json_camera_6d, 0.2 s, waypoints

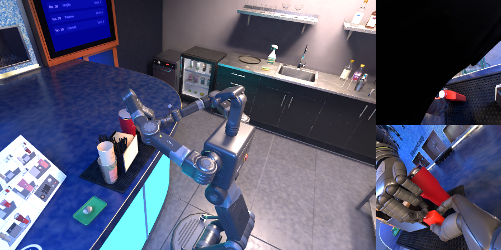R -244 41 1392, -33 69 -64, -94 -16 30, 15, tips 18 29 124, 21 59 125, 9 60 124, -10 43 55, -22 42 51. L -248 5 1356, -7 80 60, -100 -4 -6, 11, tips 14 -32 125, 24 -63 126, 6 -53 123, -10 -44 56, -22 -42 51. Base. Camera 948, 7 -80 -59
{"right": {"position": [-0.244, 0.041, 1.392], "rotation": [-0.107, -0.702, -0.704, -0.939, -0.161, 0.303], "gripper": 0.015, "thumb": [0.018, 0.029, 0.124], "index": [0.021, 0.059, 0.125], "middle": [0.009, 0.060, 0.124], "ring": [-0.010, 0.043, 0.055], "little": [-0.022, 0.042, 0.051]}, "left": {"position": [-0.248, 0.005, 1.356], "rotation": [0.023, 0.598, -0.801, -0.997, -0.042, -0.060], "gripper": 0.011, "thumb": [0.014, -0.032, 0.125], "index": [0.024, -0.063, 0.126], "middle": [0.006, -0.053, 0.123], "ring": [-0.010, -0.044, 0.056], "little": [-0.022, -0.042, 0.051]}, "base": [0.000, 0.000, 0.000]}

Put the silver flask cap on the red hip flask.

{"right": {"position": [-0.243, 0.040, 1.393], "rotation": [-0.108, -0.703, -0.703, -0.940, -0.158, 0.303], "gripper": 0.000, "thumb": [0.021, 0.071, 0.103], "index": [0.020, 0.041, 0.117], "middle": [0.005, 0.042, 0.115], "ring": [-0.010, 0.044, 0.055], "little": [-0.021, 0.042, 0.051]}, "left": {"position": [-0.249, 0.007, 1.356], "rotation": [0.024, 0.595, -0.803, -0.997, -0.042, -0.061], "gripper": 0.016, "thumb": [0.014, -0.030, 0.125], "index": [0.024, -0.066, 0.126], "middle": [0.006, -0.057, 0.124], "ring": [-0.010, -0.044, 0.056], "little": [-0.022, -0.042, 0.051]}, "base": [0.000, 0.000, 0.000]}
